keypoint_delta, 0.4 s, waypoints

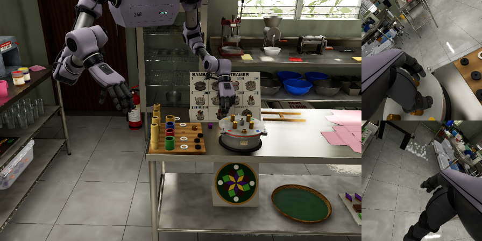R -211 392 960, 0 100 0, 89 0 -45, 96, tips 15 -12 123, 26 105 124, 5 106 125, -16 106 122, -40 102 103. L 212 628 1466, -2 100 -1, -14 1 99, 43, tips 15 -18 124, 23 -76 125, 5 -76 125, -11 -40 66, -27 -38 59. Base. Camera 806, 0 43 90, 100 0 0

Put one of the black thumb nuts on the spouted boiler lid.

R500500500t500500500i500500500r500500500 L472529504527499497474499510t500500500i501500500m500500500r500500499l500500500 B500500500
